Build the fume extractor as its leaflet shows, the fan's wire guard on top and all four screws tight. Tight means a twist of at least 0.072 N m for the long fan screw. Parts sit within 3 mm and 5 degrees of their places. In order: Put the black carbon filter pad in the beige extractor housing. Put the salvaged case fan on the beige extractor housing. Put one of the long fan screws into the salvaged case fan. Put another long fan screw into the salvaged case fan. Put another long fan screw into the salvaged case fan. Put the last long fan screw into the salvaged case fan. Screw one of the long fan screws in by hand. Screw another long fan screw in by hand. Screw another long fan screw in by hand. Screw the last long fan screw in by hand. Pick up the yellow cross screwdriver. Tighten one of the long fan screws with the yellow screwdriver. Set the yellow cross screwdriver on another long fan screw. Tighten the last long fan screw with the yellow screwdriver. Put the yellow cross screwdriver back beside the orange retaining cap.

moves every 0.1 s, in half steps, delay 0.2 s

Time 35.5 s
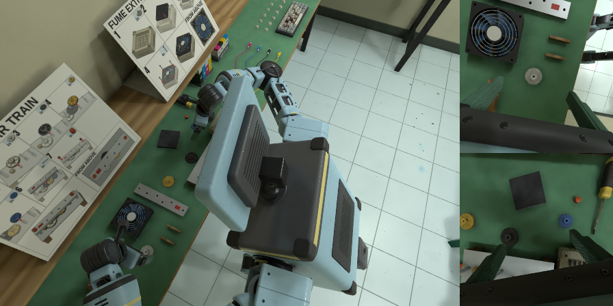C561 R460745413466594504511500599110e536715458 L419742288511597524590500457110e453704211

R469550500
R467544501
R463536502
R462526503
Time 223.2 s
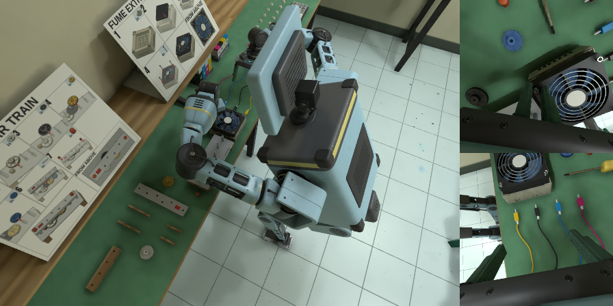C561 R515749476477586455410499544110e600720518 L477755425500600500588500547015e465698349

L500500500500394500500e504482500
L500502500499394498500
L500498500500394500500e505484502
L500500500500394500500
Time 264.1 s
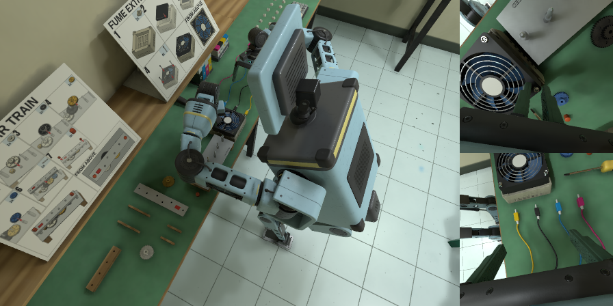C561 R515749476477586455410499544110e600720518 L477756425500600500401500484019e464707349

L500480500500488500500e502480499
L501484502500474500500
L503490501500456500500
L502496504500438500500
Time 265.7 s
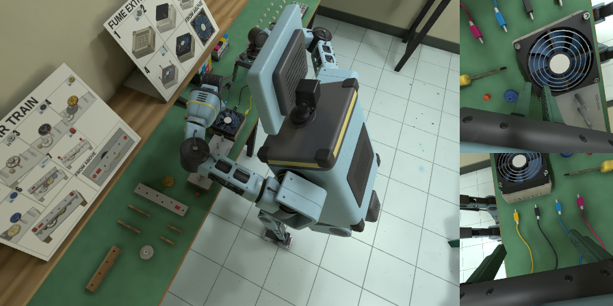C561 R515749476477586455410499544110e600720518 L480752432500600501549501413019e468700356

L511500522500402500500e513492522
L511498522500402500500e514488520
L509500522500402500500e515490522
L511500523502404499500e514490520
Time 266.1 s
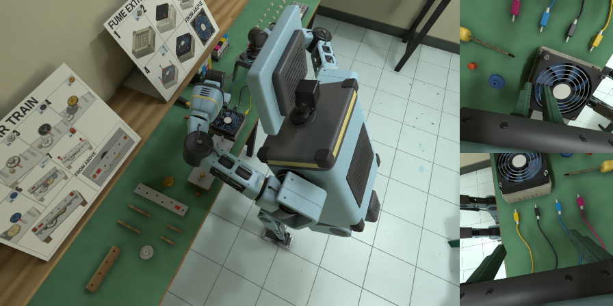C561 R515749476477586455410499544110e600720518 L483752437500600500594501466019e470697360

L511502522502404499500e514490520
L510500520500402500500
L509498518500402500500
L509500518500402500500
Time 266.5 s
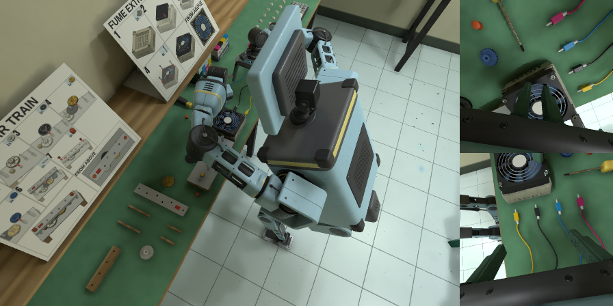C561 R515749476477586455410499544110e600720518 L485752442500600500589500545019e474695365

L508500516502402499500e513486514
L508500516502404499500e515482513
L507500514500404500500
L506500513500402500500
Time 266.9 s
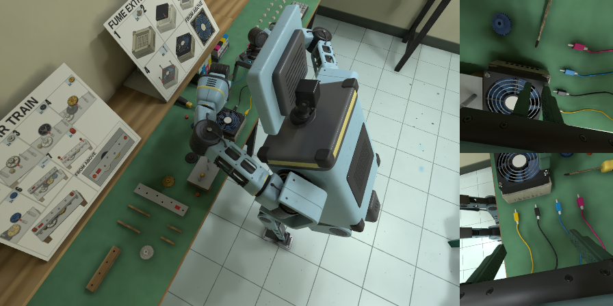C561 R515749476477586455410499544110e600720518 L487752445500600500545500589019e477694369

L503500510502402499500
L504500507502404499500e509486505
L503500505500402500500e512482507
L503500505500406500500
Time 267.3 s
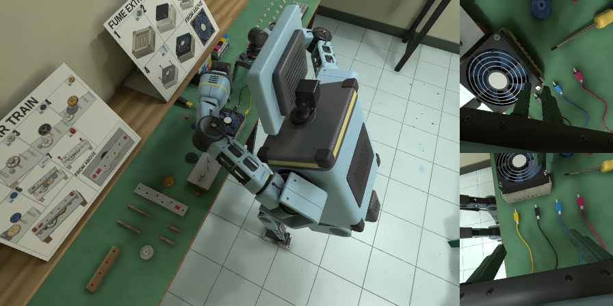C561 R515749476477586455410499544110e600720518 L488752448500600500475500597019e479692371

L501504502500428500500
L500508500500452500500
L500510500500476500500e503496501
L500512500
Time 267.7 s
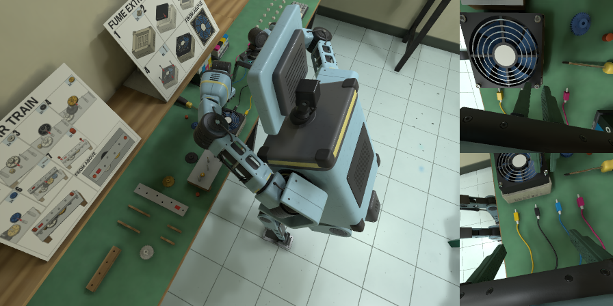C561 R515749476477586455410499544110e600720518 L488752449500600500419500559019e481689372

L500510500
L500510500
L500506500
hold
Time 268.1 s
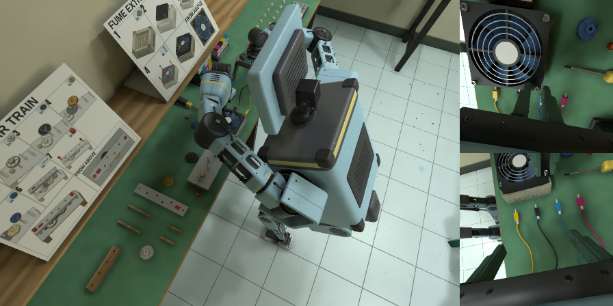C561 R515749476477586455410499544110e600720518 L488754449500600500415500553019e481689373

hold
hold
L499502503
L499504503
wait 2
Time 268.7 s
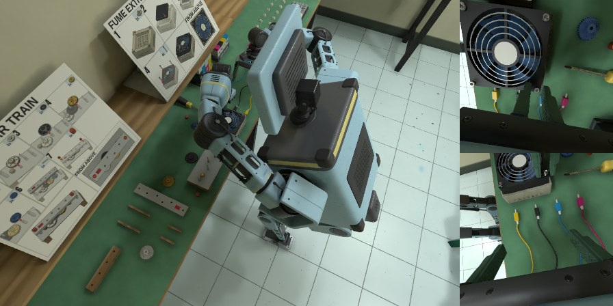C561 R515749476477586455410499544110e600720518 L488755449500600500415500553019e481690373

hold
L500500500500500500497
hold
L500500500500500500497
hold
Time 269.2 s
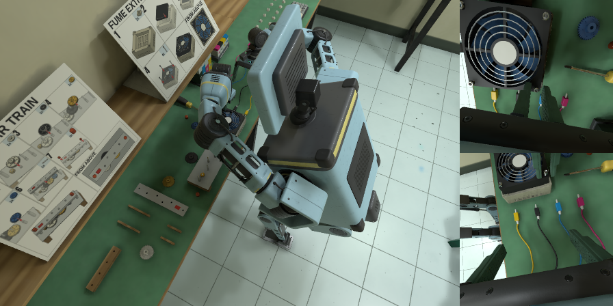C561 R515749476477586455410499544110e600720518 L488756449500600500415500553017e481690373

L500500500500500500497
hold
L500500500500500500497
hold
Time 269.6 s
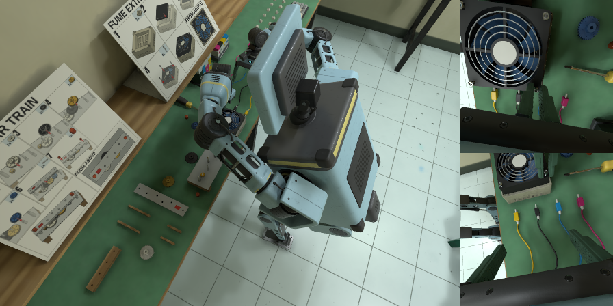C561 R515749476477586455410499544110e600720518 L488756449500600500415500553011e481690373

hold
hold
L500500500500512500500
L500500500500532500500
L500500500500558500500
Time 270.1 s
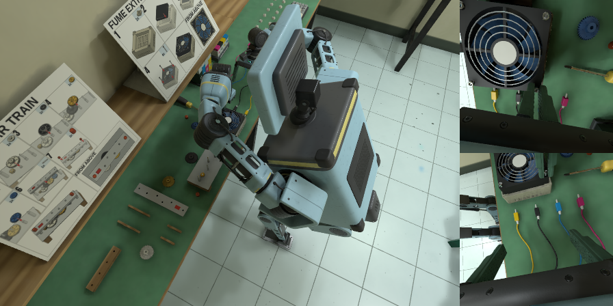C561 R515749476477586455410499544110e600720518 L488756449500600500415500553008e481690373

L500500500500584500500e494512496
L500500500500602500500
L500500500500606500500e495512498
L501500502500606500500
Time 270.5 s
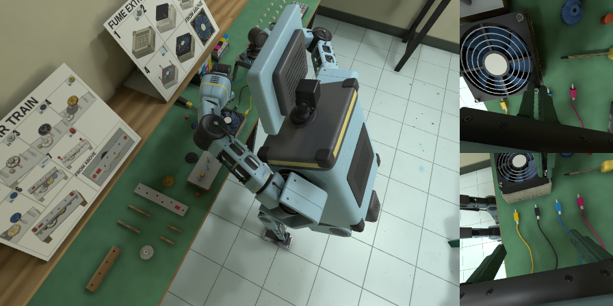C561 R515749476477586455410499544110e600720518 L488756449500600500443500582008e480692373

L501500502500606500500
L501500502500606500500e496514502
L498500501500606500500
L498500501500608500500e497508499
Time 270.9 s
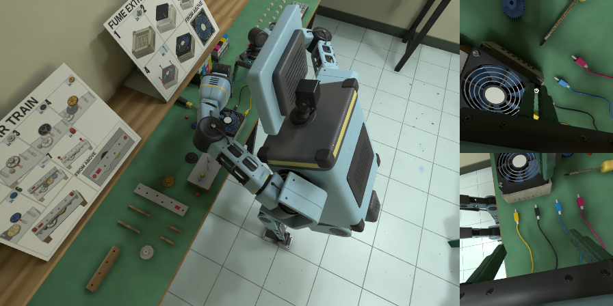C561 R515749476477586455410499544110e600720518 L488756449500600500518500598008e479695372

L499500503500606500500
L501500502500606500500
L501500502500606500500e499510503
L501500502501608502500
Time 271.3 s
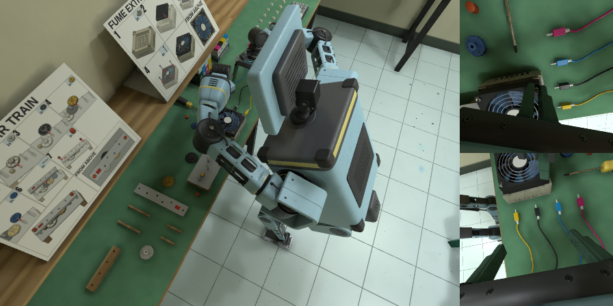C561 R515749476477586455410499544110e600720518 L488756449500600500583500556008e478698373

L501500502501606502500
L500500500500606500500e499506503
L500500500500606500500
L500500500500608500500
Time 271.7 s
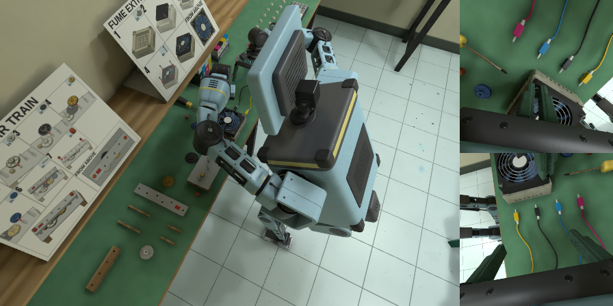C561 R515749476477586455410499544110e600720518 L488756449500600500600500491008e478700373

L501500502500608500500e499506503
L501500502500606500500
L501500502501606502500
L500498500501606502500e499504503
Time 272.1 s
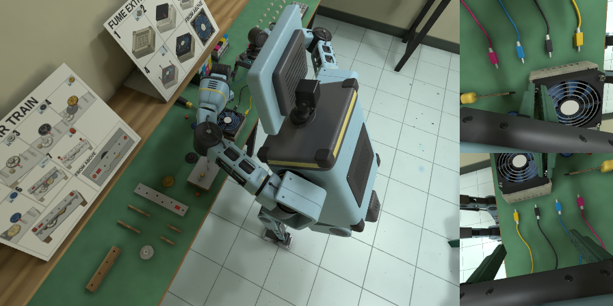C561 R515749476477586455410499544110e600720518 L488756449500600500564500423008e477702373

L500500500500606500500
L500500500500606500500
L500500500500606500500e500502500
L500500500500606500500
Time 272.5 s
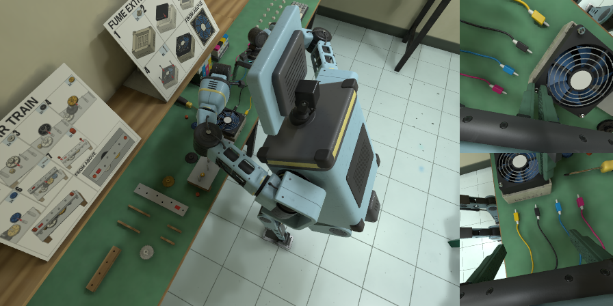C561 R515749476477586455410499544110e600720518 L488756449500600500491500400008e477703373

L500500500500608500500
L502500499500596500500
L502500499500574500500e499500498
L502500499500546500500
